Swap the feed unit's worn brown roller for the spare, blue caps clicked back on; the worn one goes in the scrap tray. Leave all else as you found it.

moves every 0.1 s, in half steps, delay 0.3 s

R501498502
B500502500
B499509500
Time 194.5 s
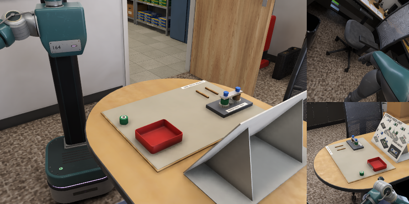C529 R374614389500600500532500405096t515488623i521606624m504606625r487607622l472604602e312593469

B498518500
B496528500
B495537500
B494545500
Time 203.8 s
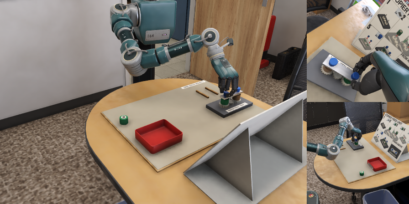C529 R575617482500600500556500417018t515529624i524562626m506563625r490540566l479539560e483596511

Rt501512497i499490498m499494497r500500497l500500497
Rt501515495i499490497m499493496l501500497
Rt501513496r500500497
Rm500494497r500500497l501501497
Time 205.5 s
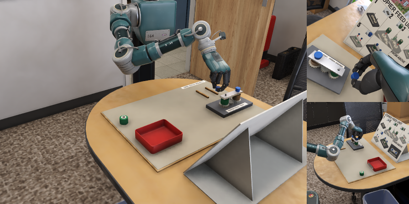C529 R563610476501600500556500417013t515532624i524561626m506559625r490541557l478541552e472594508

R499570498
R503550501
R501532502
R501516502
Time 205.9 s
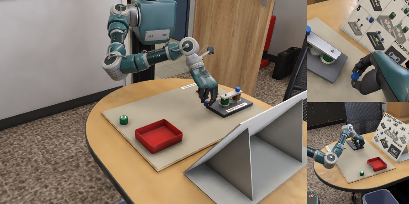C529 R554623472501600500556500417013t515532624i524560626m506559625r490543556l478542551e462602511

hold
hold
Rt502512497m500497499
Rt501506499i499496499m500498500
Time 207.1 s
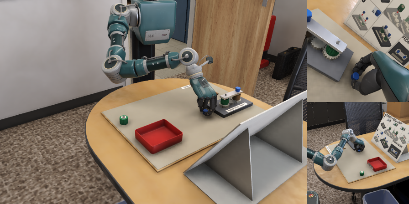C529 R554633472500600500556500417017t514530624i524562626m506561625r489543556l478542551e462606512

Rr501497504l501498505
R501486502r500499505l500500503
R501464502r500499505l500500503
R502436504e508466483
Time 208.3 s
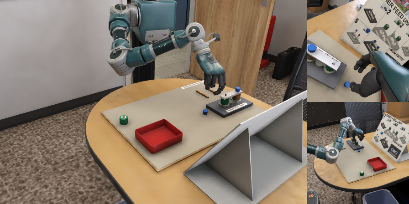C529 R561609476501600500556500417032t515524624i524570625m507570625r490540566l479539560e471594508

R581498550e570476518
R563502541e552470511
R541510527e529480506
R519510513e512490503
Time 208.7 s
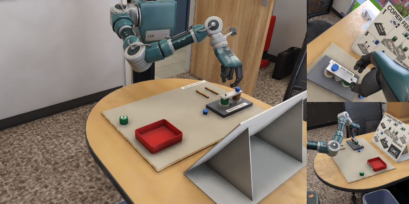C529 R580607486500600500556500417032t515524624i524570625m507570625r490540566l479539560e488591511

R505506506500500500500
hold
hold
R500502500
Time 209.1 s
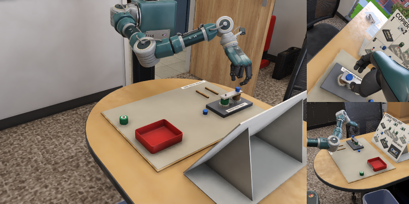C529 R589609492500600500556500417032t515524624i524570625m507570625r490540566l479539560e496586512

R503518501e496498497
R504534500e493494494
R503538501e490492494
R500532500e490490494
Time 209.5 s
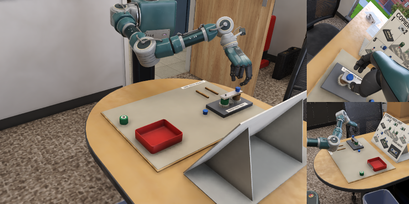C529 R589609492500600500556500417032t515524624i524570625m507570625r490540566l479539560e496586513

R501518502e494494496
R501506502e499496498
hold
hold
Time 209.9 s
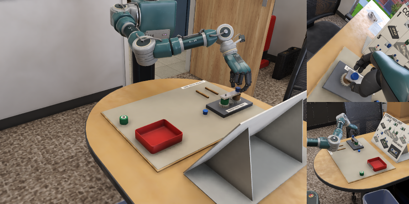C529 R590616492500600500556500417032t515524624i524570625m507570625r490540566l479539560e494585511

Rt500502500i500499500m500497500
Rt500504500i500496500m500495500
hold
Rt500504500i500496500m500495500
Rt500503500i500496500m500495500
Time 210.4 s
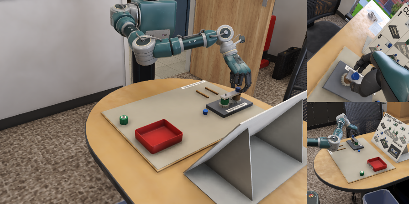C529 R590617492500600500556500417031t515524624i524570625m507570625r490540566l479539560e494584511

Rt500503500m500495500
Rt500503500i500496500m500495500
Rt500503500i500496500m500499500
Rt500504500i500496500
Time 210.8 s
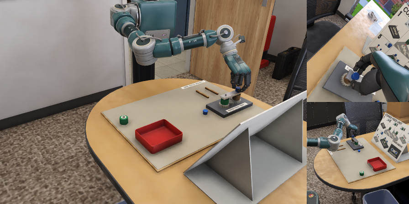C529 R590617492500600500556500417020t515529624i524565625m507563625r490540566l479539560e494584511

Rt500499500i500496500m500501499
Rt500504499i499499500m500496499
Rt501511496i499496498m499492497r500501498l500501498
Rt501514496i498495498m499491497r500500497l501500497
Ri499494498l501500497
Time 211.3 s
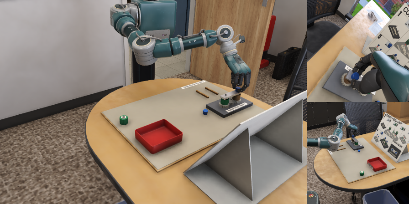C529 R590617492500600500556500417016t515531625i524561625m507562626r490540566l479539560e494584511

Rr500500497l501501497
Rt501513496i499494498r500500497l501500498
R499498503l500500498
R499490503500502500500t501514496i499494498r500500497l500500498
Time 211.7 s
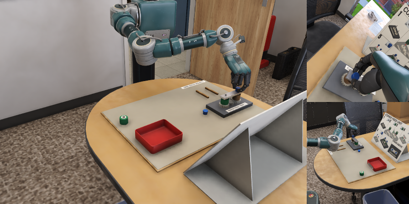C529 R590617492500600500556500417013t515532624i524561625m506560625r490540563l479539557e494584511

R499480503i499493498m500492497l500500498
R488462503t501515495r500501497l500501498
R472454507t501516495i498492497m500491496l500501498
R441468510r500501498
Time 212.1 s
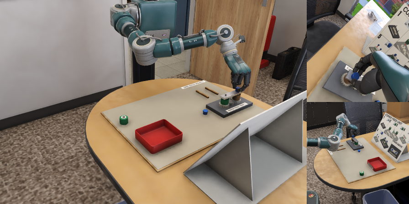C529 R590616492500600500556500417013t515532624i524561625m506560625r490540560l479540554e494584511

R410486516t501512496i499494498m500493497r500501499
R391498518t501513496r500501499l500501499
R388502520t501515495i499492498m500492497r500501499e397518482
R388510520t501517494i499492497m499491496r499501499e395512488
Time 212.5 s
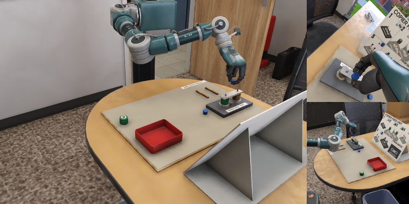C529 R582609494500600500556500417013t515532624i523561625m506560625r490541557l478541552e489582509

R394522519t501518494i498491497r499502499
R415550516
R442576512
R470588507
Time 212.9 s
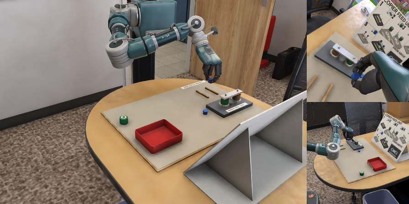C529 R559610497501600499556499417013t515532624i524561625m506560625r490542556l478542551e468585505

R489584501
R498566501
R500546504
R500522504
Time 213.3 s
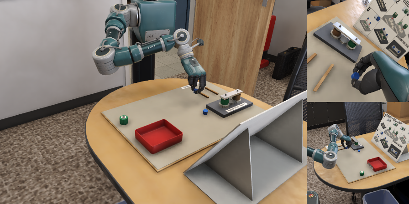C529 R548623499500600500556500417012t515533624i523561625m505560625r490543556l478542551e454593507

R501508502
hold
hold
Rt501509497i499495498m500496498
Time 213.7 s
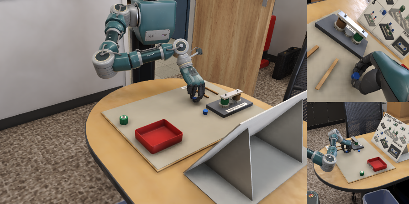C529 R548633499500600500556500417012t515532624i523561625m505559625r490543556l478542551e452599509

Rt500501500i500500501m500500501
Rt500499500i500501500m500501500
Rt500499500i500502500m500502500
Rt500499499i500502499m500502499
Rt500498500i500503500m500503500
Rt500491500i500509500m500510500r500498504l501498502
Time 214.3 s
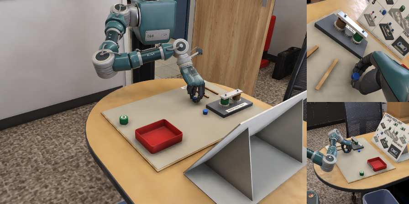C529 R548633499500600500556500417015t515531624i523562626m505560626r490543556l478542551e452599509

Rt500489500i500510500m500512500r500499503l500499503
Rt500492500m501510500r500498507l501498506
Ri500504500r500500504l500500504
Rr500500504
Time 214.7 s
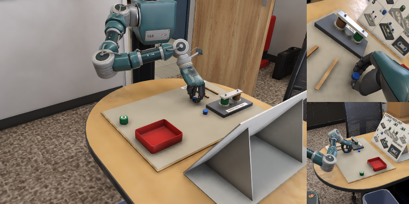C529 R548633499500600500556500417022t515528624i523566625m505564625r490543556l478541551e452599510

Rr500500502l500500502
R501486502r500500502
R503462501r500500502e502478490
R507434501l501500501e510462484
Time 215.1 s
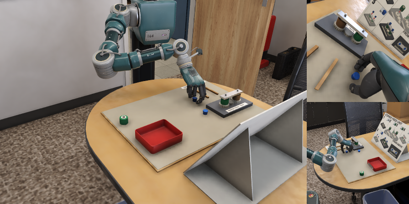C529 R548633499500600500556500417039t515520624i523573625m506574625r490541562l478540556e452599510

R513410500r500499501
R532408494
R561424484r500499501l500499501
R586454475
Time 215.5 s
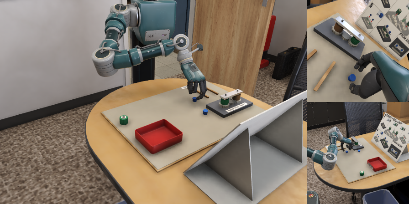C529 R548628498500600500556500417039t515520624i523574625m506574625r490541565l478540558e453595508

R600480468
R601496466
R597500466
R579504471e568482512
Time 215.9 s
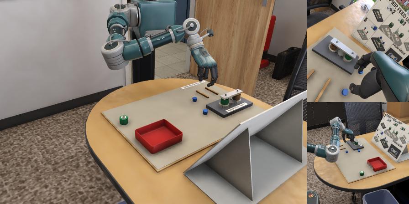C529 R559611495500600500556500417039t515520624i523574625m506574625r490540566l479539559e466586505

R554510483
R527512492
hold
hold
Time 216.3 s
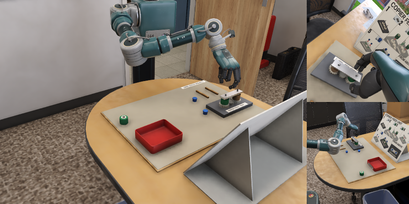C529 R577610489499600501556501417039t515520624i523574625m506574625r490540566l478539560e484583507

hold
R505520502
R509538500
R507544501
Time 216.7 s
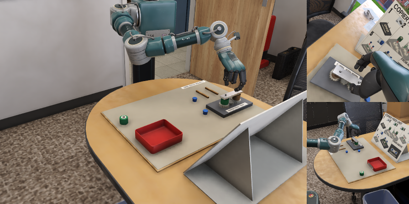C529 R582612487500600500556500417039t515520624i523574625m506574625r490540566l478539560e487582508

R503534501
R501520502
hold
hold
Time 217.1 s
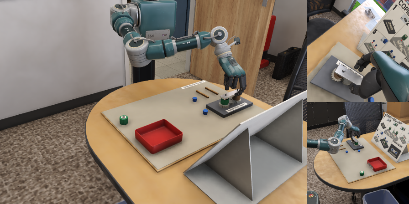C529 R583618486500600500556500417039t515520624i523574625m506574625r490540566l478539560e487585509

hold
R500498504t500504500i500496500m500496500
R498498505
Rm500496500
Rt500503500i500496500m500496500
Rt500503500m500496500
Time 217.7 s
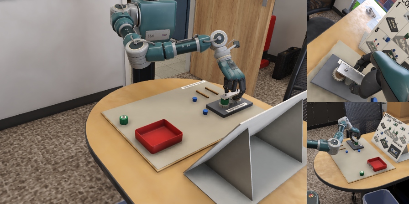C529 R583621487500600500556500417038t515520624i523573625m506574625r490540566l478539560e487587509

Ri500496500m500496500
Rt500503500i500496500m500495500
Rt500503500m500496500
Ri500496500m500495500
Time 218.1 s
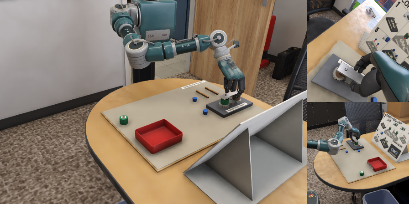C529 R583621487500600500556500417030t515524624i523569625m506569625r490540566l478539560e487587509

R501496502i500499500m500498500
R501482502t501510498i499496499m500495498r500500498l501501498
R500466504t502518495i499493497m499492496r500500497
R497452508t502519494i499492497l501501497
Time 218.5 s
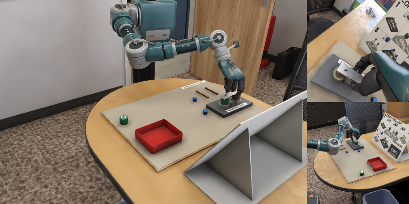C529 R583621487500600500556500417023t515526624i524565625m507565626r490540566l478539560e487587509

R491450518t502520494i499490497m499490496r500500497
R476464542t501519494r500500497l500500498
R461480567l500500498e469498490
R451496583r500500497l500500498
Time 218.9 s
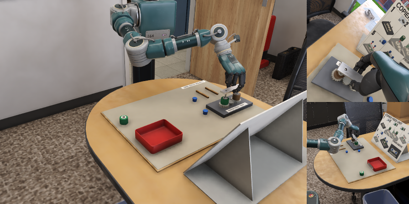C529 R583614488500600500556500417021t515528624i523564625m506564625r490540563l479540557e487584509

R446500587500500500500
R446514587m500490496r500501497l500501498
R451528583
R462556564
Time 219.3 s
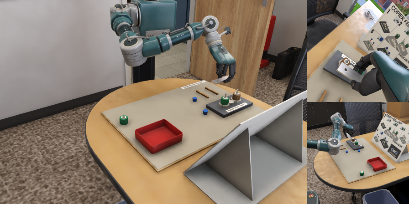C529 R574610501500600500556499417021t515528624i523564625m506564625r490540560l479540554e482584507

R475576545r500501498l500501498e475542507
R487582524
R494572512
R500554504
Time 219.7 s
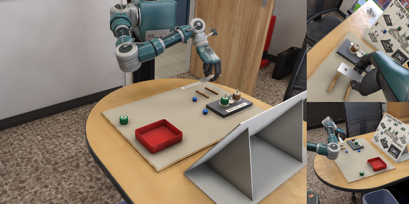C529 R566616515501600499556499417021t515528624i523564625m506564625r490541558l478541553e476590507

R502536504r500501499
R501518502
R501506502
hold
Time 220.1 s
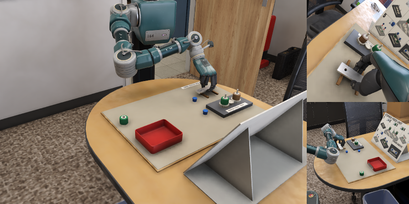C529 R564631518500600500556500417021t515528624i523564625m506564625r490542556l478542551e473598510

hold
Rt501510498i499495499m500495498
Rt501500500i500499500m500499500
Rt500499500i500501500m500501500
Rt500499500i500502500m500502500
Rt500499500i500503500m500502500
Rt500498500i500503500m500503500
Rt500491500i500508500m500509500r500500503l501498502
Rt500490500i500509500m500510500r500499504l501497503
Rt500493500i500508500m500508500r500498507l500498505
